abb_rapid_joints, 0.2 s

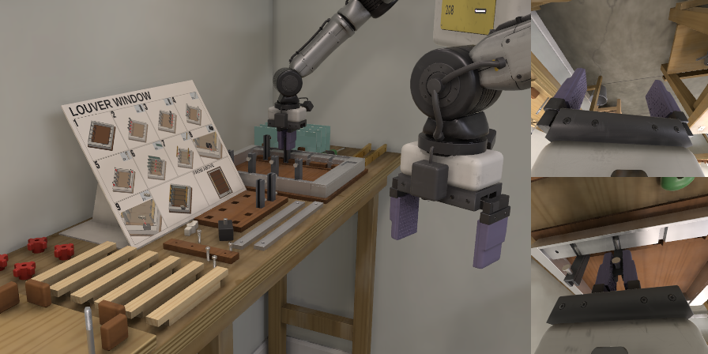R joints 11 85 -55 87 85 -45 -54, 300 -626 66, 0 0 -100, -83 55 0, 15. L joints 36 92 -70 136 65 -66 85, 267 403 198, 0 0 -100, -58 82 0, 94. Torso joints 586. Base. Camera 527 1003 453, -10 -95 -28, -99 10 0
T_ROB_R: MoveAbsJ [10.9,84.7,-55.5,87.5,85.3,-45.4,-54.0], vmax, fine, tool0;
T_ROB_R: g_MoveTo 15.1;
T_ROB_L: MoveAbsJ [35.7,91.8,-69.9,136.3,64.8,-66.0,85.5], vmax, fine, tool0;
T_ROB_L: g_MoveTo 94.0;
Set_torso [586.2];
Set_base [0.0,0.0,0.0];

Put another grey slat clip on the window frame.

T_ROB_R: g_MoveTo 32.0;
Set_base [0.1,0.1,0.0];
